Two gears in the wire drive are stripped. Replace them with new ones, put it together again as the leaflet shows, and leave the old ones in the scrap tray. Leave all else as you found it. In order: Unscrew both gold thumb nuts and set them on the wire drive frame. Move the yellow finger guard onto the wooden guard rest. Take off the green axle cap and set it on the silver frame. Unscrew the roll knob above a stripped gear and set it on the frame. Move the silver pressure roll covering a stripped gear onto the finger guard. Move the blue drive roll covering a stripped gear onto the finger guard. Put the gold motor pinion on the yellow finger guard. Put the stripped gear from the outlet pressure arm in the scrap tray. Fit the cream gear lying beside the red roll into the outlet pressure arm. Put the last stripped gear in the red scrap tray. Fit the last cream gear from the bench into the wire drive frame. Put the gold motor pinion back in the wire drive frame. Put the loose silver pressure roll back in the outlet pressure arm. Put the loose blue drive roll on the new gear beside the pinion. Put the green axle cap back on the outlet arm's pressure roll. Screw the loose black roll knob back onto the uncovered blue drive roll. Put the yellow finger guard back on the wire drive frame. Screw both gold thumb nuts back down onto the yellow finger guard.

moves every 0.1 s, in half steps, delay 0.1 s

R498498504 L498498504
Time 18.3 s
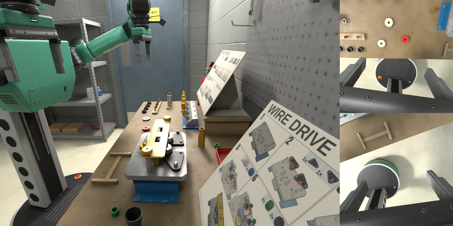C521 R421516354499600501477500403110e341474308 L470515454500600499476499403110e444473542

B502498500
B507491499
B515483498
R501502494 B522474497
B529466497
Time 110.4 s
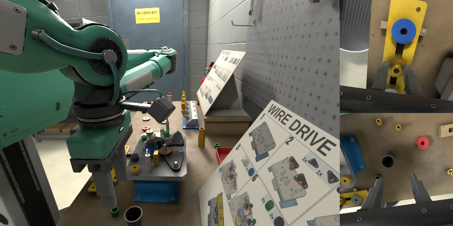C521 R472559307499600501493501400048e408472248 L447588372499600499600501493027e493515450

hold
hold
L499482502
L503464499500504500500
L526442493500524500500
L551428488500550500521
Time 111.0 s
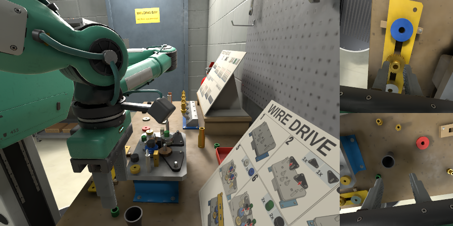C521 R473559307499600501493501400048e408472248 L448583372499600499599501489027e493513450

L570422482500578500500
L578422480500596500500
L586428477500606500500
L591438477501608498500
L599458475501606498500
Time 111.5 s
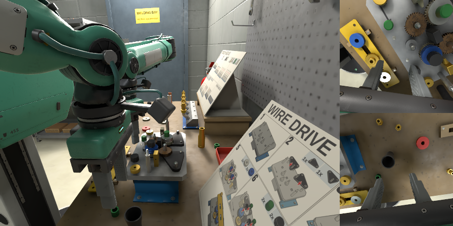C521 R473559307499600501493501400048e408472248 L468564366499600499563500423048e492502455

L601480474500602500500e501502485
L593500476500584500500
L577512481500562500500
L546520490501534498500
L517522498499512497500
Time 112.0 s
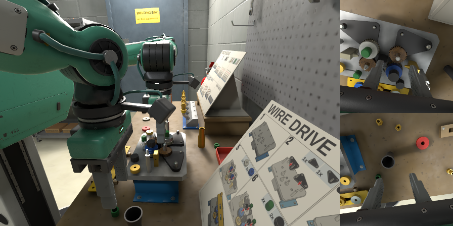C521 R473559307499600501493501400048e408472248 L492562360498600500495500400048e492503453

L500516500
L497508501
hold
L499500502
hold
hold
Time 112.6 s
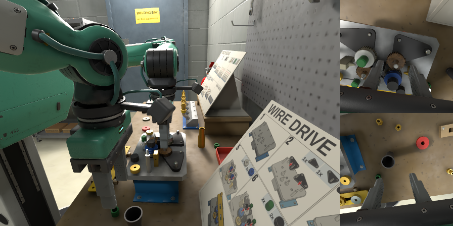C521 R473559307499600501493501400048e408472248 L493565360499600499493499400048e492505452

L497510501
L497522501
L497534501
L499536502
L499528502
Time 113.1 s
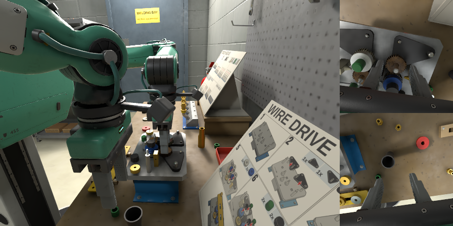C521 R473559307499600501493501400048e408472248 L493570360499600499493499400048e493507452

L499516502
L497506501
hold
L499498502500502500500
L499498502500502500460
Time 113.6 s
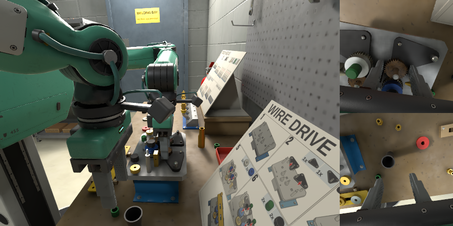C521 R472559307499600501493501400048e408472248 L493574360499600499493499400048e493510452

L499498502500500500460
L497498501500500500461
hold
hold
hold
L499490502
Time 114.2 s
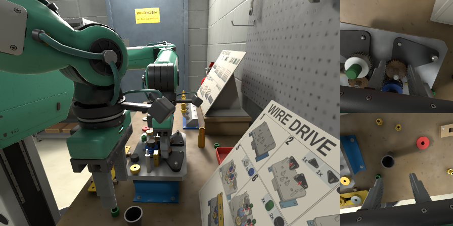C521 R473559307499600501493501400048e408472248 L493574360499600500492499400038e493510451

L498480504
L498472504
L499468502
L499464502
L499464502
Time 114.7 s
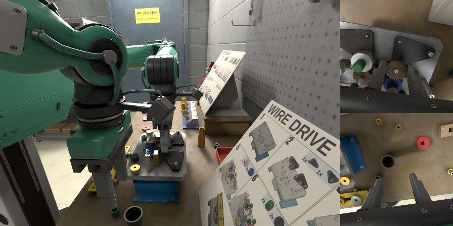C521 R473559307499600501493501400048e408472248 L493567360499600499492499400038e493507452

L507470504
L521478507
L551490515
L577500522
L593508525e499502511
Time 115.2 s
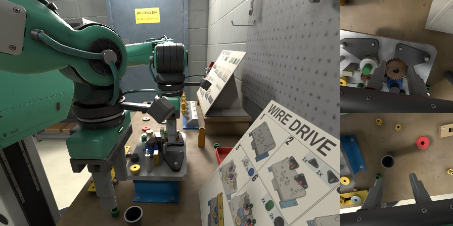C521 R472559307499600501493501400048e408472248 L500563362499600500492499400038e492505453

L601512527e500506504
L601510527
L599512526
L597520526
L593532525
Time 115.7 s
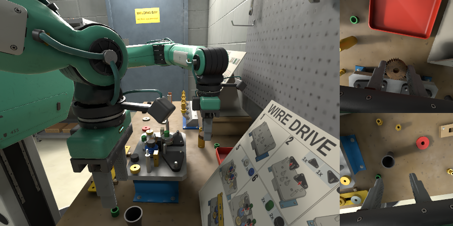C521 R473559307499600501493501400048e408472248 L527566368499600499492499400038e492507454

L581548522
L568560517
L545562512
L526552507
L510538503
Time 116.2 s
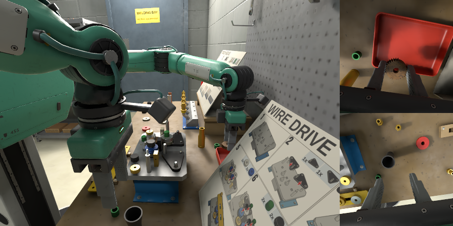C521 R473559307499600501493501400048e408472248 L545580373499600499492499400038e493514450

L502522501
hold
L497500501
hold
L497498501
hold
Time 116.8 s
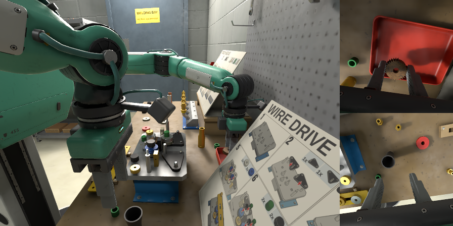C521 R473559307499600501493501400048e408472248 L546584373500600499492499400038e493517449

hold
hold
L497498501
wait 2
L502510496
L504522493
L503536495
L500542500
L497538501
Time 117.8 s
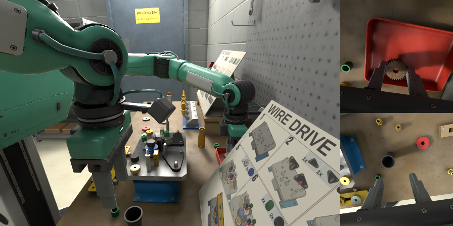C521 R473559307499600501493501400048e408472248 L547590372499600500492500400038e493520446

L497522501
hold
L497504501500500500510
hold
hold
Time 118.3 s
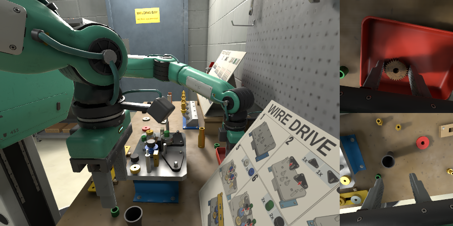C521 R472559307499600501493501400048e408472248 L546594372499600500492500400048e493522446

L499500502
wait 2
L499484502
L498466504
L496442507
L491426513500500500508
